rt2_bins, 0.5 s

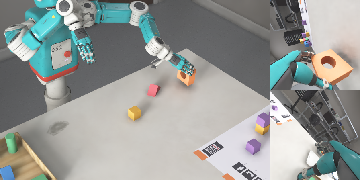R 417 -81 350, 14 2 -99, 98 -14 13, 63, tips 10 -8 81, 14 69 82, 3 70 83, -8 70 80, -19 69 68. L 394 382 83, 0 71 -71, -100 0 0, 63, tips 10 9 81, 14 -68 82, 3 -68 82, -8 -64 80, -19 -61 71. Camera 1430 -700 1143, -61 49 -62, 62 79 1

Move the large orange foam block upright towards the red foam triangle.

0 128 128 128 128 128 128 0 128 128 128 128 128 128 128 128 128 128 128 128 128 128 128 125 130 117 125 124 128 46 128 128 128 128 128 128 128 128 128 128 128 128 128 128 128
